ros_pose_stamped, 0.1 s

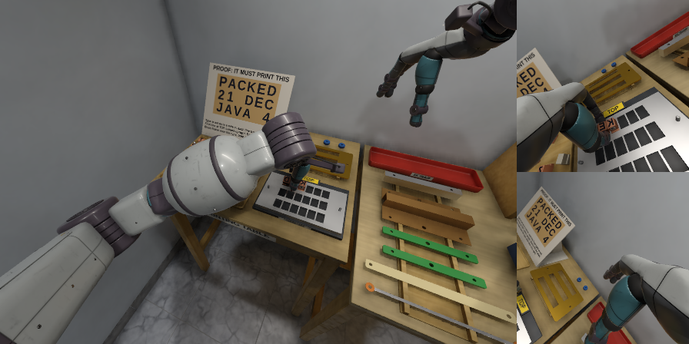R 685 -369 257, 0 0 -100, 100 0 0, 119, tips 21 -14 152, 30 130 154, 6 130 155. L 634 -135 44, 0 0 -100, -93 37 0, 7, tips 21 -40 153, 23 -79 155, 9 -56 79. Base. Head -3 46. Camera 244 -4 490, 70 -3 -72, -5 -100 0
right_pose: {position: {x: 0.6846, y: -0.3690, z: 0.2573}, orientation: {x: 0.707, y: 0.707, z: 0.000, w: 0.000}}
right_gripper: {position: 0.1190}
right_thumb: {thumb_x: 0.0213, thumb_y: -0.0135, thumb_z: 0.1519}
right_index: {index_x: 0.0300, index_y: 0.1296, index_z: 0.1536}
right_middle: {middle_x: 0.0057, middle_y: 0.1302, middle_z: 0.1545}
left_pose: {position: {x: 0.6338, y: -0.1352, z: 0.0442}, orientation: {x: -0.563, y: 0.827, z: 0.001, w: 0.000}}
left_gripper: {position: 0.0072}
left_thumb: {thumb_x: 0.0208, thumb_y: -0.0396, thumb_z: 0.1527}
left_index: {index_x: 0.0233, index_y: -0.0787, index_z: 0.1547}
left_middle: {middle_x: 0.0090, middle_y: -0.0558, middle_z: 0.0788}
base: {forward: 0.0000, left: 0.0000, turn_left: 0.000}
head: {pan: -0.050, tilt: 0.800}

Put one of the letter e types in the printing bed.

right_thumb: {thumb_x: 0.0213, thumb_y: -0.0134, thumb_z: 0.1520}
left_pose: {position: {x: 0.6338, y: -0.1352, z: 0.0462}, orientation: {x: -0.563, y: 0.826, z: 0.001, w: 0.000}}
left_gripper: {position: 0.0071}
left_thumb: {thumb_x: 0.0211, thumb_y: -0.0404, thumb_z: 0.1526}
left_index: {index_x: 0.0234, index_y: -0.0784, index_z: 0.1552}
left_middle: {middle_x: 0.0089, middle_y: -0.0559, middle_z: 0.0789}
base: {forward: 0.0000, left: 0.0001, turn_left: 0.000}
